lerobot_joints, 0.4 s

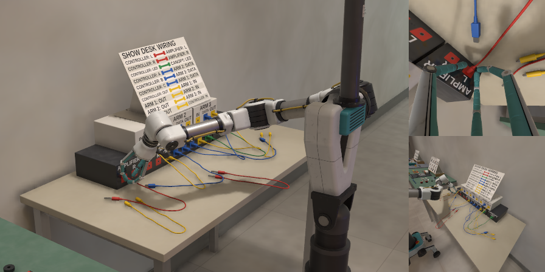R joints 73 8 -86 74 41 -74 -31, 778 66 43, 53 1 -85, -19 98 -11, 19, tips 0 -34 199, 6 3 200, -6 3 200. Torso joints 352. Base. Camera -568 1484 940, 54 -76 -35, -81 -58 1
{"j1.pos": 73.0, "j2.pos": 8.1, "j3.pos": -86.1, "j4.pos": 74.2, "j5.pos": 41.3, "j6.pos": -73.9, "j7.pos": -31.1, "grip.pos": 11, "thumb_x.pos": 0.0, "thumb_y.pos": -34.2, "thumb_z.pos": 199.2, "index_x.pos": 6.0, "index_y.pos": 3.4, "index_z.pos": 200.2, "middle_x.pos": -6.1, "middle_y.pos": 3.4, "middle_z.pos": 199.7, "t1.pos": 351.5, "forward.pos": 0.0, "left.pos": 0.0, "turn_left.pos": 0.0}

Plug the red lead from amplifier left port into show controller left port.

{"j1.pos": 73.5, "j2.pos": 6.9, "j3.pos": -86.4, "j4.pos": 78.0, "j5.pos": 43.4, "j6.pos": -71.3, "j7.pos": -38.9, "grip.pos": 11, "thumb_x.pos": 0.0, "thumb_y.pos": -35.6, "thumb_z.pos": 199.6, "index_x.pos": 6.0, "index_y.pos": 3.0, "index_z.pos": 200.1, "middle_x.pos": -5.7, "middle_y.pos": 3.3, "middle_z.pos": 199.5, "t1.pos": 351.5, "forward.pos": 0.1, "left.pos": 0.1, "turn_left.pos": 0.0}
